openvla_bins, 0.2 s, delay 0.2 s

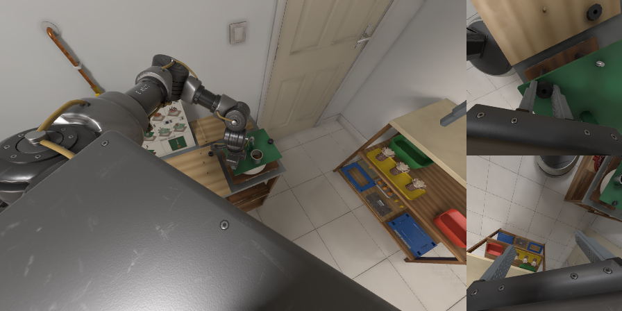R 526 -51 353, 0 51 86, -85 -46 27, 110. L 8 38 775, 0 51 86, 28 -83 49, 27. Base. Head 32 59. Camera 813, 0 -51 -86

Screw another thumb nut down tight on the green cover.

128 128 128 128 128 128 255 128 128 128 128 172 204 42 128 128 128 128 128
